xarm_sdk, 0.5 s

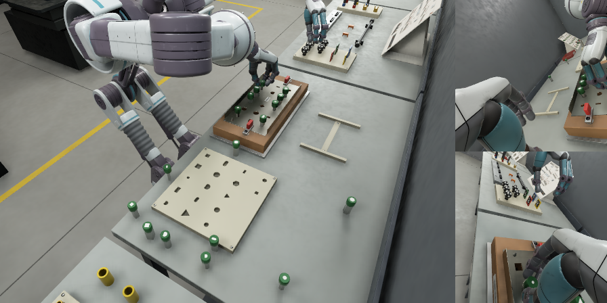R 445 209 932, -1 4 -100, 50 86 3, 14, tips 21 41 153, 34 75 154, 9 75 154. L 523 484 1029, 29 -29 -91, -64 65 -41, 50, tips 21 -23 154, 30 -93 154, 6 -93 154. Base. Camera 925 -699 1567, -41 57 -71, 82 58 0
right.set_servo_cartesian([444.7, 209.3, 931.9, 178.1, -1.6, 149.8])
right.set_gripper_position(97)
right.move_thumb(21.4, 41.2, 152.5)
right.move_index(33.6, 75.2, 154.4)
right.move_middle(8.8, 75.1, 154.0)
left.set_servo_cartesian([522.8, 484.1, 1028.5, -155.8, 0.3, -135.4])
left.set_gripper_position(355)
left.move_thumb(20.6, -23.2, 153.5)
left.move_index(30.1, -93.2, 154.4)
left.move_middle(6.1, -93.4, 154.2)
base.move(0.0, 0.0, 0.0)

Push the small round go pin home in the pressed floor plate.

right.set_servo_cartesian([444.8, 209.4, 930.6, 178.0, -1.6, 149.8])
right.set_gripper_position(126)
right.move_thumb(21.2, 39.1, 152.7)
right.move_index(34.0, 77.5, 154.4)
right.move_middle(8.7, 77.2, 154.0)
left.set_servo_cartesian([522.6, 484.3, 1028.6, -155.8, 0.3, -135.4])
left.set_gripper_position(353)
left.move_thumb(20.8, -23.1, 153.5)
base.move(0.0, 0.1, 0.0)
